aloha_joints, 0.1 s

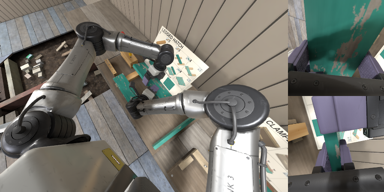R joints 99 -19 -125 107 33 -99 -125, 425 152 221, 93 6 -35, 36 -10 93, 18. L joints 86 40 -96 101 101 -98 135, 464 204 214, -37 10 -92, 89 -25 -38, 94. Torso joints 350. Base. Head 41 68. Camera 203 38 714, 28 25 -93, 66 -75 0
[1.499, 0.705, -1.677, 1.760, 1.768, -1.705, 2.362, 1.00, 1.736, -0.340, -2.175, 1.874, 0.580, -1.728, -2.190, 0.19, 0.350, 0.000, 0.000, 0.000, 0.719, 1.183]

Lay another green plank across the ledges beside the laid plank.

[1.500, 0.705, -1.677, 1.759, 1.769, -1.705, 2.361, 0.86, 1.736, -0.340, -2.175, 1.875, 0.576, -1.731, -2.186, 0.10, 0.350, 0.000, 0.000, 0.000, 0.718, 1.183]
